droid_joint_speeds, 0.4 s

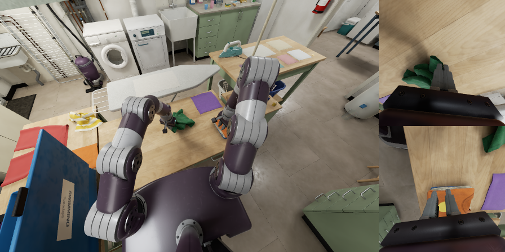R joints 29 39 2 121 12 14 32, 383 -357 953, 9 1 -100, 95 29 9, 20. L joints -26 57 11 78 -1 26 -5, 516 -37 894, 13 -6 -99, 53 85 2, 3. Torso joints 780. Base. Camera 11 -23 1643, 53 -16 -83, -29 -96 0

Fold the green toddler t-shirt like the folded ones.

[0.00, 0.00, 0.00, 0.00, 0.00, 0.00, 0.00, 0.78, 0.18, -0.47, 0.10, 0.45, 0.18, -0.05, -0.72, 0.98, 0.000, 0.000, 0.000, 0.000]
